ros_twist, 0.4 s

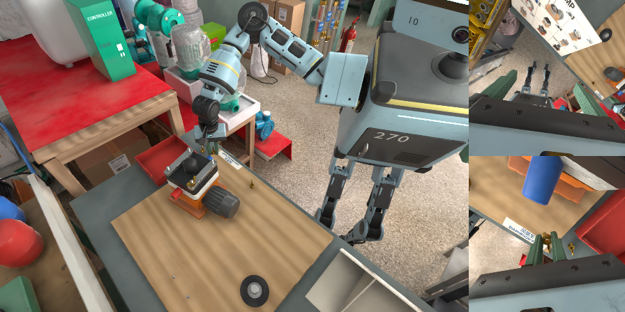R 185 -636 81, 0 2 -100, 35 -94 -2, 17. L 432 -20 480, 0 0 -100, 0 -100 0, 110. Base. Camera 782 -348 772, -64 -22 -74, -28 96 -3

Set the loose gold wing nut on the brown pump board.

right_twist: {linear: {x: -0.006, y: 0.005, z: -0.123}, angular: {x: -0.01, y: -0.01, z: -0.07}}
right_gripper: {position: 0.000}
left_twist: {linear: {x: 0.000, y: 0.000, z: 0.000}, angular: {x: 0.00, y: 0.00, z: 0.00}}
left_gripper: {position: 0.110}
cmd_vel: {linear: {x: 0.000, y: 0.000}, angular: {z: 0.000}}
